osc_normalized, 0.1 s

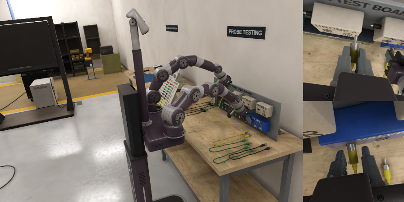R 692 -28 94, 55 0 -84, 0 -100 0, 28. L 664 137 282, 55 0 -84, 0 -100 0, 13. Base. Camera -333 -1244 867, 24 90 -35, 95 -29 -10

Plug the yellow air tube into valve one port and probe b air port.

[-0.018, 0.001, 0.030, 0.000, 0.000, 0.000, 0.40, 0.000, 0.000, 0.000, 0.000, 0.000, 0.000, 1.00, 0.000, 0.000, 0.000]
